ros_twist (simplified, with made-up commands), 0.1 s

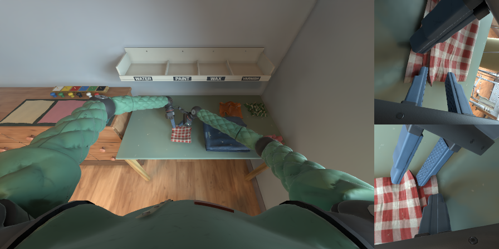R 787 63 778, 0 64 -77, 100 0 0, 0. L 759 108 791, -68 -24 -69, -71 0 71, 28. Base. Head 0 52. Camera 142 0 1621, 61 0 -79, 0 -100 0

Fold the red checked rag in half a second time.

right_twist: {linear: {x: 0.000, y: 0.000, z: 0.000}, angular: {x: 0.00, y: 0.00, z: 0.00}}
right_gripper: {position: 0.000}
left_twist: {linear: {x: 0.002, y: 0.011, z: 0.003}, angular: {x: -0.01, y: 0.03, z: 0.00}}
left_gripper: {position: 0.031}
cmd_vel: {linear: {x: 0.000, y: 0.000}, angular: {z: 0.00}}
head: {pan: 0.00, tilt: 0.00}
